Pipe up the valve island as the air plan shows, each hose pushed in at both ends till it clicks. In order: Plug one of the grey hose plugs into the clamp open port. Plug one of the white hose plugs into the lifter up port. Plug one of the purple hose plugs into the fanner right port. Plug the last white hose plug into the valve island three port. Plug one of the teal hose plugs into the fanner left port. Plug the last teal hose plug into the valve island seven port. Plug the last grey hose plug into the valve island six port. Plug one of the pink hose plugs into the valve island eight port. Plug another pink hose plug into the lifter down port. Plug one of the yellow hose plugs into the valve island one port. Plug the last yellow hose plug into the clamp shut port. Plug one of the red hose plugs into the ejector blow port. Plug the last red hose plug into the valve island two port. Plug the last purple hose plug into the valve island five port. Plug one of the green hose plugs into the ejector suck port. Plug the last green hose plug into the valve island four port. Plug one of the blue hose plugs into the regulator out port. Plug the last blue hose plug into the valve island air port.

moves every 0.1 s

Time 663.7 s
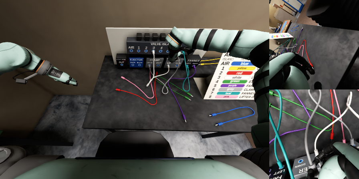C558 R573593373577543547451587501003t515528590i515549592m506538553e596535302 L418596319496598522402493517011t514477590i514444591m505464562e369539251 E500552

hold
hold
hold
hold
hold
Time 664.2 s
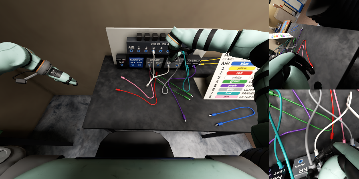C558 R573593373577543547451587501003t515528590i515549592m506538553e596535302 L418596319496598522402493517011t514477590i514444591m505464562e369539251 E500552

hold
hold
hold
hold
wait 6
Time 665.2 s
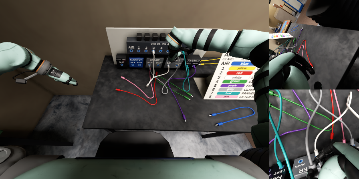C558 R573593373577543547451587501003t515528590i515549592m506538553e596535302 L418596319496598522402493517011t514477590i514444591m505464562e369539251 E500552

hold
hold
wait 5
Rt499507497i502493495
hold
